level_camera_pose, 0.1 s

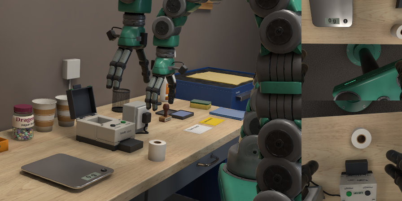R 55 306 1376, 0 100 0, -54 0 -84, 100, tips 0 -59 146, 12 58 147, -12 58 147. L -41 205 1166, 0 100 0, 57 0 82, 126, tips 0 75 145, 12 -74 147, -12 -74 147. Camera 488, 1 21 98, 100 -7 0
R514576594500600500446500416100t500500500i500500500m500500500 L490551541500600500557500582126t500500500i500500500m500500500

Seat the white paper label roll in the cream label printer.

R513585590500600499446499416093t500501500i500495500m500495500
